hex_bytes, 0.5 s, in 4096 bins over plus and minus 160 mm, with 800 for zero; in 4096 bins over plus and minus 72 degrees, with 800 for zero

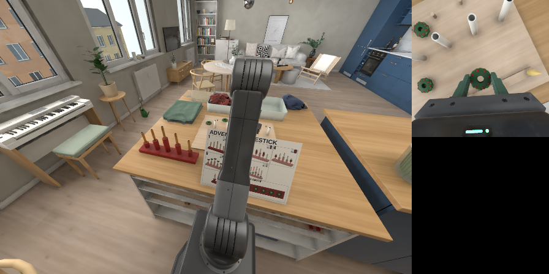R 288 571 697, 20 94 28, 82 0 -57, 48. Base. Head 15 40. Camera 666, 0 65 76, 100 0 0

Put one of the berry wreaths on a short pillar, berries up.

5883F447483180C77AA16800800800800800
